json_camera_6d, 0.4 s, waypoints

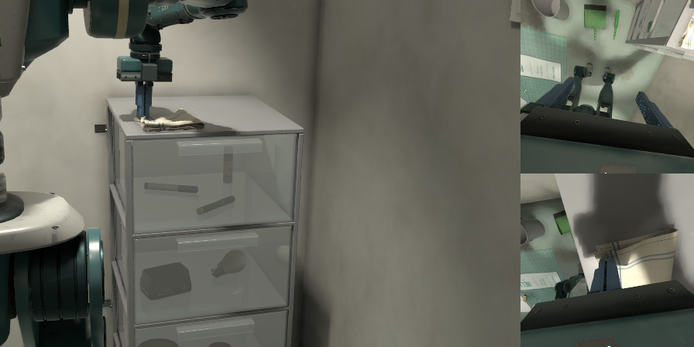R -256 -132 1511, -8 96 28, 91 -4 41, 2. L -429 -275 1163, -4 95 30, 95 -6 30, 110. Camera 564, 4 -95 -29
{"right": {"position": [-0.256, -0.132, 1.511], "rotation": [-0.409, -0.288, 0.866, 0.909, -0.044, 0.415], "gripper": 0.002}, "left": {"position": [-0.429, -0.275, 1.163], "rotation": [-0.307, -0.293, 0.906, 0.951, -0.056, 0.305], "gripper": 0.110}}

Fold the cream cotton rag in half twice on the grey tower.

{"right": {"position": [-0.258, -0.157, 1.506], "rotation": [-0.404, -0.290, 0.868, 0.904, -0.274, 0.329], "gripper": 0.002}, "left": {"position": [-0.429, -0.275, 1.163], "rotation": [-0.307, -0.293, 0.906, 0.951, -0.056, 0.305], "gripper": 0.110}}
